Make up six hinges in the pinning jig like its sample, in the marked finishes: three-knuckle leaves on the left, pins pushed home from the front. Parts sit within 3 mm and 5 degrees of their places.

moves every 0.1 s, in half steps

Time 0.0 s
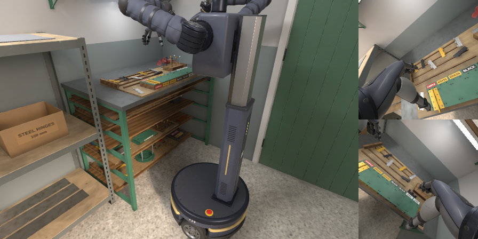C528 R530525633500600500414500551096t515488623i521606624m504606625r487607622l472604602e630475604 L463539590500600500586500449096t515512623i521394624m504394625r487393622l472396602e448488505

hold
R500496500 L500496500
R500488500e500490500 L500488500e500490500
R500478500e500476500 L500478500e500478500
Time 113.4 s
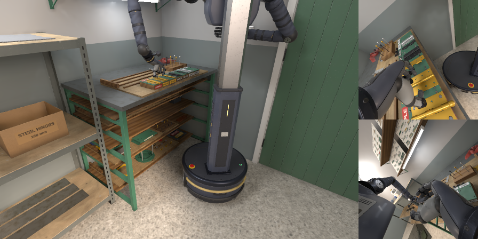C528 R576520638439491421421501561045t515517624i521577625m504577625r488578622l473580609e688526614 L473592591509600497443503418029t516484607i516423608m507456569r490460561l478460555e438469588

L554464542529490507500m500501504r500500502l501501504
L561468564533492508500m500500503r500500502l500499503
L557474584527494505500r500500502l500500502
L548482597519498503500r500500502l500500501
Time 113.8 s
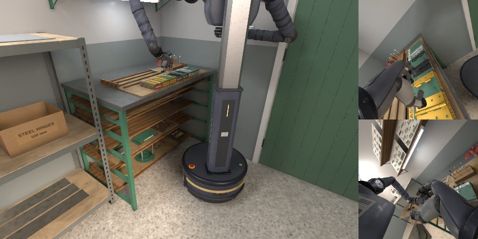C528 R576520638439491421421501561045t515517624i521577625m504577625r488578622l473580609e688526614 L483586602504598517447516417029t516484607i516423608m507457574r490459563l479461559e438470588

L537488607514500502500r500500502
L529494613508502499500r500500502
L523498613504504498500
L517500614504504498500
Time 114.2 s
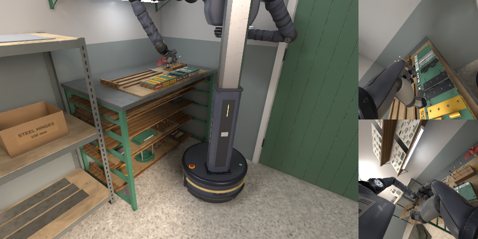C528 R576520638439491421421501561045t515517624i521577625m504577625r488578622l473580609e688526614 L491584630503597526446523419029t516484607i516423608m507456574r490460566l479461559e438473588

L515502614503504500500
L512504614502504501500
L510506613503502503500
L509510611506502505500
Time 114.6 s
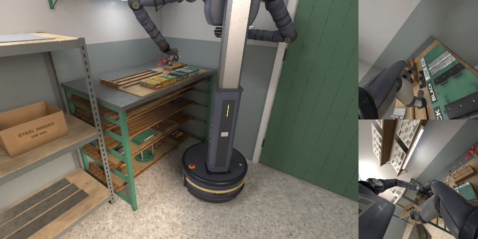C528 R576520638439491421421501561045t515517624i521577625m504577625r488578622l473580609e688526614 L494585656503596527444524421029t516484607i516423608m507456574r490460566l479461559e440484588

L510512604508500509500e515560534
L509512593511498512500e516550543
L506522563511498512500e516544533
L505532534508498507500
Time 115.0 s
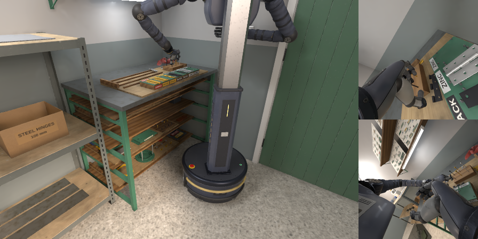C528 R576520638439491421421501561045t515517624i521577625m504577625r488578622l473580609e688526614 L496589676496594533442525422029t516484607i516423608m507456574r490460566l479461559e444496596

L502520513505498504500
L500506500
hold
hold
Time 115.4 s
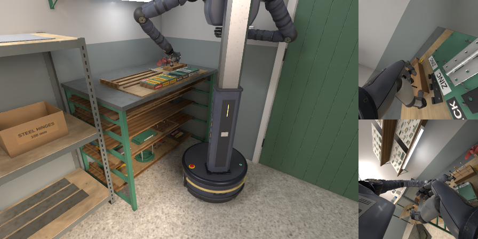C528 R576520638439491421421501561045t515517624i521577625m504577625r488578622l473580609e688526614 L496591677494593535442526422029t516484607i516423608m507456574r490460566l479461559e445499597

L500504500t499503503i499496503
L501510498t499507510i499489515
L501516498t499514516i499482517
L500520500t500524513i500477511
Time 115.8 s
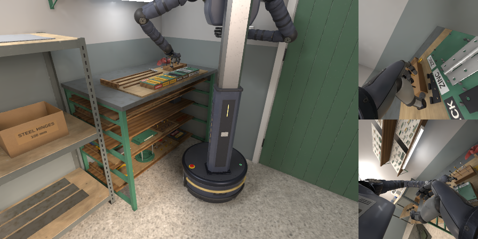C528 R576520638439491421421501561045t515517624i521577625m504577625r488578622l473580609e688526614 L496593677494593535442526422038t516488614i515415618m507456574r490460566l479461559e446501596

L500522500t499521506i501484502
L500524500t500514500
L500522500
L501520498
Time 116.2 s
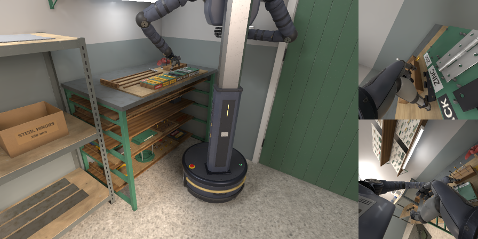C528 R576520638439491421421501561045t515517624i521577625m504577625r488578622l473580609e688526614 L496598677494593535442526422072t515512623i515395624m507456574r490460566l479461559e448506595

L500512500
L500506500
L506502508
L512500516
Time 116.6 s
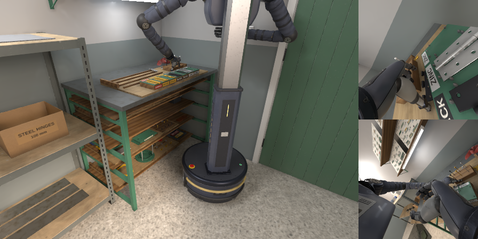C528 R576520638439491421421501561045t515517624i521577625m504577625r488578622l473580609e688526614 L496600678494593535442526422073t515513623i515395624m507456574r490460566l479461559e449508596

L517500523
L522500530
L531500540t500499500
L539500550
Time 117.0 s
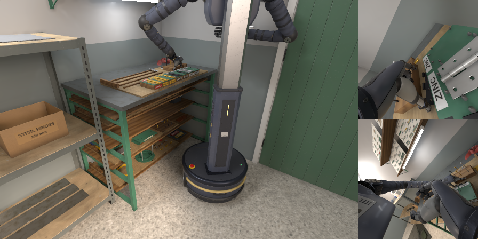C528 R576520638439491421421501561045t515517624i521577625m504577625r488578622l473580609e688526614 L500600683494593535442525422073t515513623i515395624m507456574r490460566l479461559e451510603

L545500561
L550500565t501498501
L550500565e529510568
L545500561t502497501
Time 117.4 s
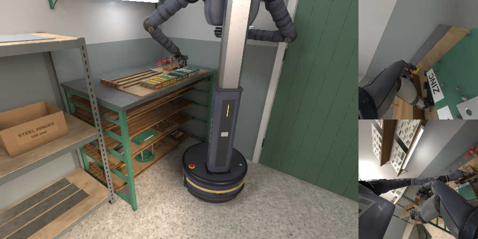C528 R576520638439491421421501561045t515517624i521577625m504577625r488578622l473580609e688526614 L512600698494593535442525422073t514514622i515395624m507456574r490460566l479461559e456513617

L537498549
L528498535t501498501
L519500524
L514500518
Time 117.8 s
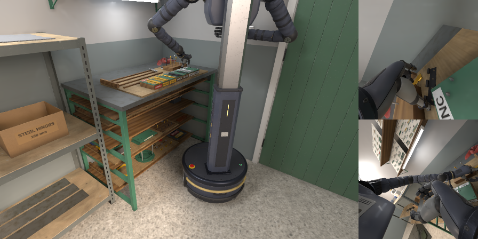C528 R576520638439491421421501561045t515517624i521577625m504577625r488578622l473580609e688526614 L518600707494593535442525422071t515512623i515395624m507456574r490460566l479461559e461514626

L508500509
Lt501500500
L498494499
L495486496
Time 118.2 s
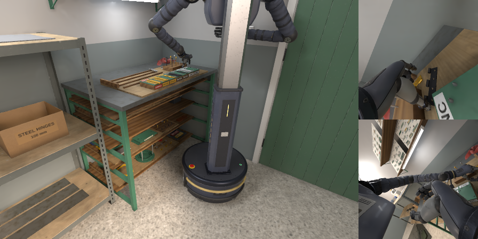C528 R576520638439491421421501561045t515517624i521577625m504577625r488578622l473580609e688526614 L519600708494593535442525422071t516512623i515395624m507456574r490460566l479461559e462514627

L497470497t500501500
L498460499
L498472499t499500500
hold
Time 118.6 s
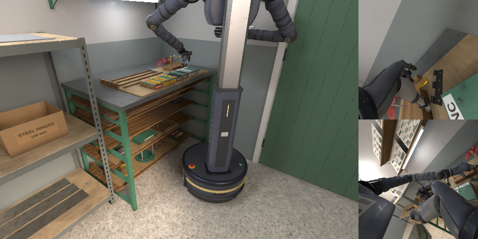C528 R576520638439491421421501561045t515517624i521577625m504577625r488578622l473580609e688526614 L519593708494593535442526423072t515513623i515395624m507456574r490460566l479461559e459509627

hold
hold
hold
L511488496497488495500t500496501i500509501
L524476491491474489500t500488501i500516500e501492511
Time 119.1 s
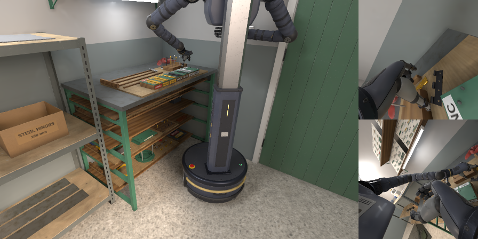C528 R576520638439491421421501561045t515517624i521577625m504577625r488578622l473580609e688526614 L520592707494594534446526420070t515511623i515397624m507456574r490460566l479461559e459509627

L530468484486462485500t500489501i500516497e502494513
L530468478485452481500t500489499i500514488e508504507
L521478479483446480500t500490494i501513483
L506492481480442480500t500488487
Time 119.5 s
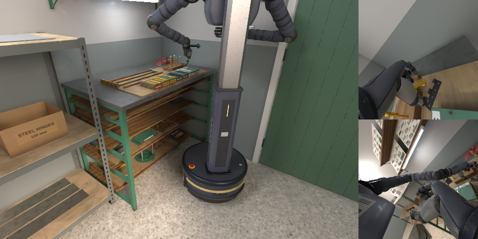C528 R576520638439491421421501561045t515517624i521577625m504577625r488578622l473580609e688526614 L525586703498598522480521404043t515496623i516419614m507456574r490460566l479461559e460510628

L489508488480440480500t500488484i500503494
L477522496479440482500t500496491i500500499
L473534503481444486500t500496493
L472540508484452488500t500498500i501503499m500500499e522518511
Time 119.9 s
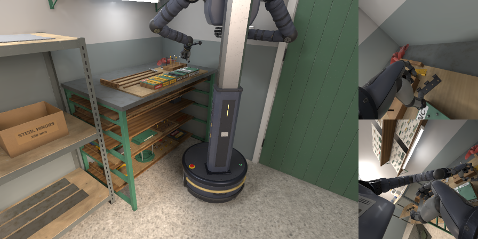C528 R576520638439491421421501561045t515517624i521577625m504577625r488578622l473580609e688526614 L522591701506600507527505404031t516486609i516423608m507456574r490460566l479461559e464516628

L482544505490472494500t501498498i500501500m499500500
L492542503496490499500t500497499i500503499
L497528500t500499498i499499500m500500501
hold
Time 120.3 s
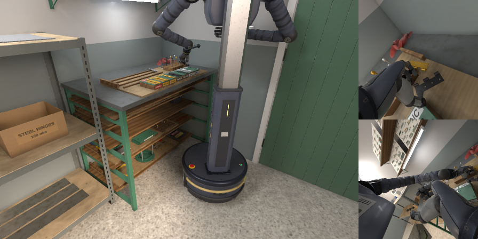C528 R576520638439491421421501561045t515517624i521577625m504577625r488578622l473580609e688526614 L519599702508600503539499408027t516482607i516425607m506456574r490460566l479461559e468519629

hold
hold
L516522506t500498500i500502501
L528542511t500497500i500503500m500500499
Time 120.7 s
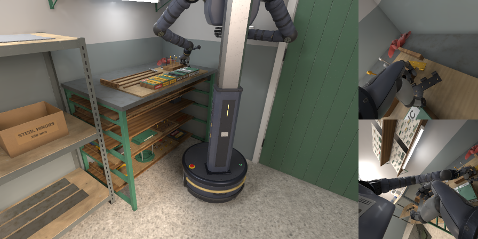C528 R576520638439491421421501561045t515517624i521577625m504577625r488578622l473580609e688526614 L522603702508600503539499408027t516482606i516425608m506456575r490460566l479461559e470520630

L522540508t500498500i500502500
L509526502t501497499i501503499
L501516498t501500500i500499500
L498510499i500499500m500500501
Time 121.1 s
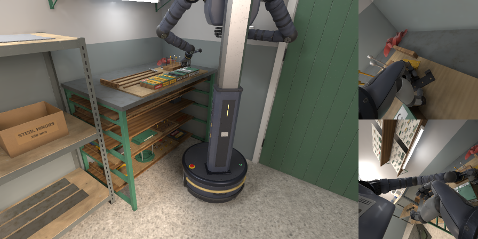C528 R576520638439491421421501561045t515517624i521577625m504577625r488578622l473580609e688526614 L523608703508600503539500408023t516479606i517427607m506456574r490460566l479461559e475524631

hold
L498502499
hold
hold
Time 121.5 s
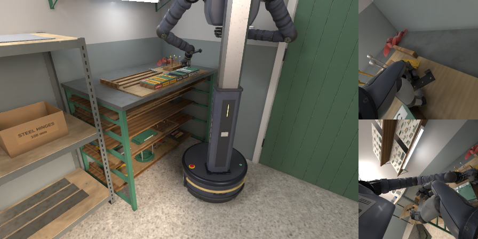C528 R576520638439491421421501561045t515517624i521577625m504577625r488578622l473580609e688526614 L523608703508600503539500408024t517480606i517426607m506456575r490460566l479461559e475524630

Lt500497500i500503501
Lt500496500i500504501
hold
Lt500496500i500505500
Li500505500
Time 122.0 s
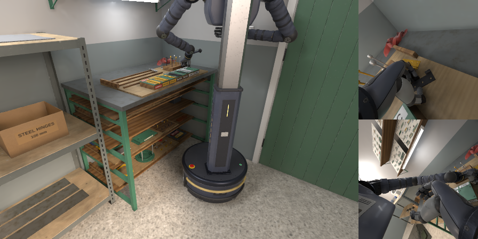C528 R576520638439491421421501561045t515517624i521577625m504577625r488578622l473580609e688526614 L523608703508600503539500408018t517476606i517430607m506456575r490460566l479461559e475524630

Lt500503500i500502500
Lt500500499m500500499
Lt500498499i500503499m500500497r500500497l501500498
L500502500
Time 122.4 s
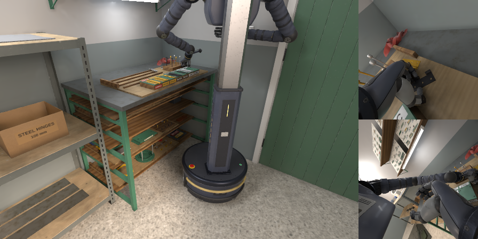C528 R576520638439491421421501561045t515517624i521577625m504577625r488578622l473580609e688526614 L523608703508600503539500408018t517477606i517431607m506456574r490460565l479461559e475524630

Lt500496499i500504499m500500497r500500497l501500497
Lm500500497r500500497l501500497
Lm500500497
Lm500500497r500500497l500500498
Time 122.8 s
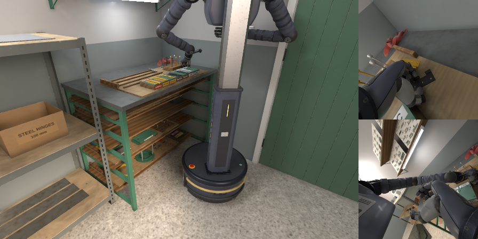C528 R576520638439491421421501561045t515517624i521577625m504577625r488578622l473580609e688526614 L523608703508600503539500408017t517476606i517431607m506456569r490460561l479461555e475524630

hold
Lm500500497r500499498l500499498
Lt501496499i501505499m500500497r500499498
L499498502t500494498i501507498m500500497
L499494502m500499497r500499498l500499498
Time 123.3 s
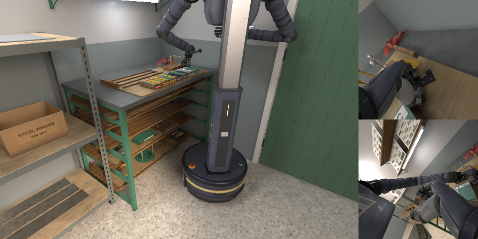C528 R576520638439491421421501561045t515517624i521577625m504577625r488578622l473580609e688526614 L523608703508600503539499408017t517476607i517432607m506456565r490459558l479460553e474524630

L500484500t500493498i501508498
L500474500
L501466498501502498500t501493497r499499499l500499499e483482504
L501458493502504501500
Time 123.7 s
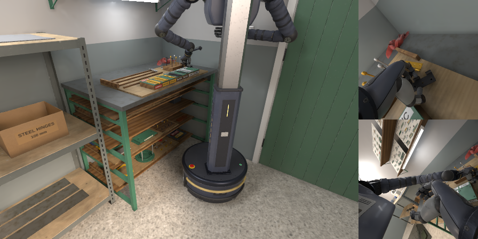C528 R576520638439491421421501561045t515517624i521577625m504577625r488578622l473580609e688526614 L523602703508600503538500408018t517476607i517432608m506455563r490458557l478459551e472522631

L501452469505514504500
L500450442506526505500
L492452416509538508500
L483454400511546509500e428448442
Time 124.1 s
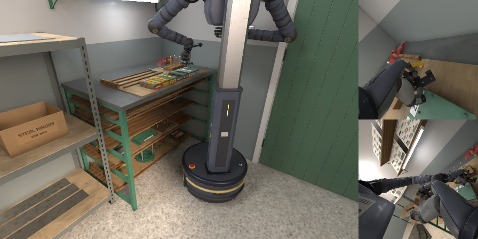C528 R576520638439491421421501561045t515517624i521577625m504577625r488578622l473580609e688526614 L522591689504600508516507402017t517476607i517432608m506455563r490458556l478459551e461515623

L477462395509548508500e429438438
L471470397506548508500e435432432
L465482395503550508500e442426430
L463490393502550507500
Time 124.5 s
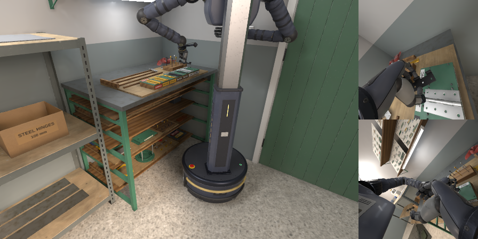C528 R576520638439491421421501561045t515517624i521577625m504577625r488578622l473580609e688526614 L516585669501599512483512402017t517476607i517432608m506455563r490458556l478459551e447501609

L463502393496546505500
L463512396490544505500
L465522403488542505500
L473530415485536502500
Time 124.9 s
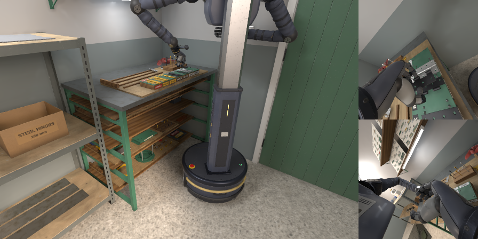C528 R576520638439491421421501561045t515517624i521577625m504577625r488578622l473580609e688526614 L507588643500600505448504415017t517476607i517432608m506455563r490458556l478459551e441487597

L483538443487524499500
L491538471492512501500
L496524486
hold
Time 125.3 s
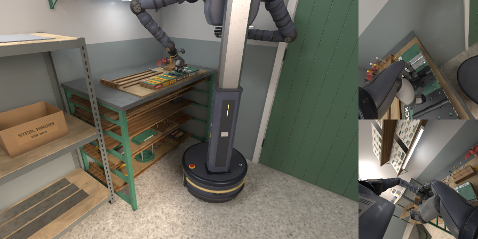C528 R576520638439491421421501561045t515517624i521577625m504577625r488578622l473580609e688526614 L506595636500600500441500420017t517476607i517432608m506455563r490458556l478459551e441487596

hold
hold
L500506503499502502500
L498510506
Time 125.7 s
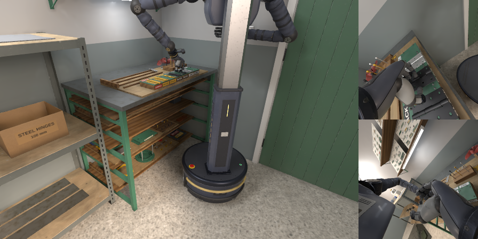C528 R576520638439491421421501561045t515517624i521577625m504577625r488578622l473580609e688526614 L506595637499600499440499420017t517476607i517432608m506455563r490458556l478459551e441488597

L496508505
L496504502502500501500
L496500502
L496500502
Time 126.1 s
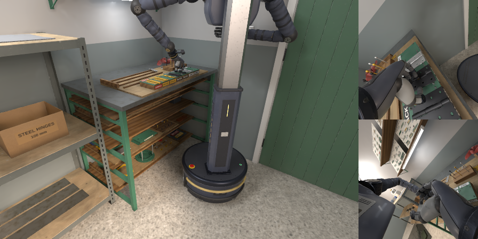C528 R576520638439491421421501561045t515517624i521577625m504577625r488578622l473580609e688526614 L505596637499600500440499420017t517476607i517432608m506455563r490458556l478459551e441488597

L497502503
L499504502
L500502500498500499500
L500502500497500497500
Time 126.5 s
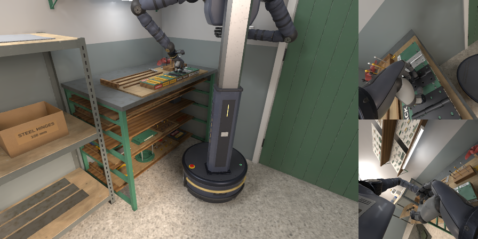C528 R576520638439491421421501561045t515517624i521577625m504577625r488578622l473580609e688526614 L505597637499600499440499420017t517476607i517432608m506455563r490458556l478459551e441489597

L500504500495500496500
L500504500495500493500
hold
hold
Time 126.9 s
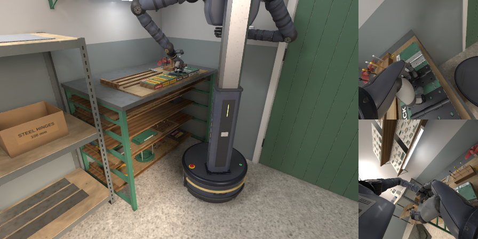C528 R576520638439491421421501561045t515517624i521577625m504577625r488578622l473580609e688526614 L505597637503600497440499420017t517476607i517432608m506455563r490458556l478459551e441489597

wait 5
L500504500498500499500
L500506500497500495500
L500506500
L500506500497500497500
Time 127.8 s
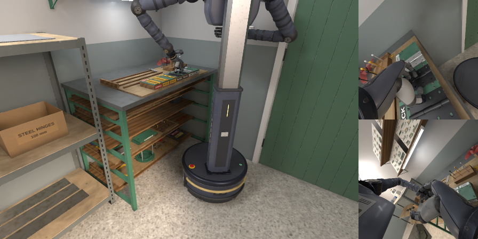C528 R576520638439491421421501561045t515517624i521577625m504577625r488578622l473580609e688526614 L505598637505600495440499420017t518476607i517432608m506455563r490458556l478459551e441489597

hold
L499502502
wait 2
Lt499496498i500504499
Lt500499500i500501500
L499500502t500502500i500499500
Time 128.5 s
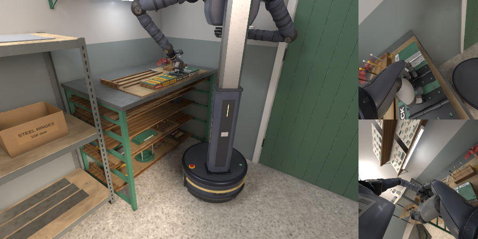C528 R576520638439491421421501561045t515517624i521577625m504577625r488578622l473580609e688526614 L505598637506600494440499420018t518476607i517432608m506455563r490458556l478459551e441489597

L499498502t500503500i500497500
L500496500t499505501i499496500
L500492500t498507500i499492500m500501503r500501502l500501501
L500480500500498500500t498505500m500501506r500501504l501503503
